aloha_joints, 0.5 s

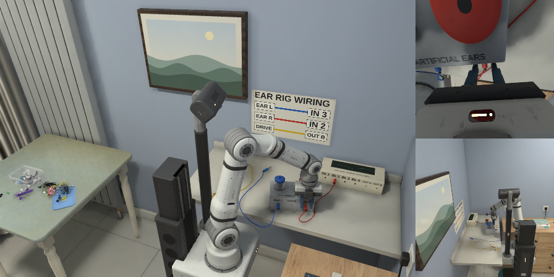R joints -46 7 120 0 52 -60, 344 289 62, 0 0 -100, 96 27 0, 30. Torso joints 367. Base. Camera 467 -901 1144, -37 76 -53, 91 40 -6
[-0.794, 0.125, 2.098, -0.002, 0.914, -1.044, 0.27, 0.367, 0.000, 0.000, 0.000]

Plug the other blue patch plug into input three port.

[-0.809, 0.028, 1.986, 0.005, 1.132, -0.981, 0.31, 0.367, 0.000, 0.000, 0.000]
